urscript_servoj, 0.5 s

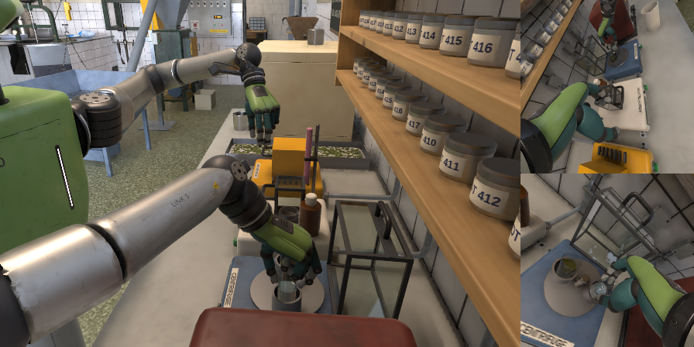R joints 92 9 -93 93 58 -73 70, 545 116 145, 0 -1 -100, 94 34 0, 28, tips 16 25 124, 24 67 126, 6 68 125, -10 43 56, -22 42 51. L joints 81 110 -65 110 124 -77 -43, 334 484 255, 0 -1 -100, -70 71 -1, 54, tips 15 -12 125, 23 -81 125, 7 -81 126, -10 -40 66, -21 -39 60. Camera 685 -358 577, -34 84 -43, 93 38 0
servoj([1.6126, 0.1531, -1.6187, 1.6253, 1.0043, -1.2776, 1.2261]) # right
rq_move(181) # right
set_thumb([0.016, 0.025, 0.124]) # right
set_index([0.024, 0.067, 0.126]) # right
set_middle([0.006, 0.068, 0.125]) # right
set_ring([-0.010, 0.043, 0.056]) # right
set_little([-0.022, 0.042, 0.051]) # right
servoj([1.4092, 1.9186, -1.1350, 1.9182, 2.1704, -1.3360, -0.7584]) # left
rq_move(112) # left
set_thumb([0.015, -0.012, 0.125]) # left
set_index([0.023, -0.081, 0.125]) # left
set_middle([0.007, -0.081, 0.126]) # left
set_ring([-0.010, -0.040, 0.066]) # left
set_little([-0.021, -0.039, 0.060]) # left

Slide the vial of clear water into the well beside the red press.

rq_move(147) # right
set_thumb([0.016, 0.016, 0.124]) # right
set_index([0.024, 0.076, 0.126]) # right
set_middle([0.006, 0.077, 0.125]) # right
set_ring([-0.010, 0.042, 0.058]) # right
set_little([-0.022, 0.041, 0.053]) # right
rq_move(111) # left
